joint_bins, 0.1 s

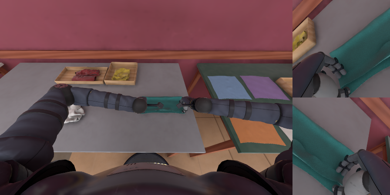R joints 71 64 -105 123 26 -57 81, 450 -245 21, -4 0 -100, 100 3 -4, 28, tips 15 25 125, 23 68 125, 6 68 125, -10 40 66, -22 39 60. L joints 69 23 -103 113 29 -84 100, 448 18 21, -5 0 -100, -100 0 5, 27, tips 15 -26 125, 23 -68 125, 6 -68 125, -10 -40 66, -21 -39 60. Torso joints 702. Base. Head 0 54. Camera 124 0 603, 58 0 -81, 0 -100 0

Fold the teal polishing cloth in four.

129 127 128 127 130 128 127 74 128 128 128 128 128 128 128 128 128 128 128 128 128 128 128 128 128 128 128 129 128 127 72 128 128 128 128 128 128 128 128 128 128 128 128 128 128 128 128 128 128 128 128 128
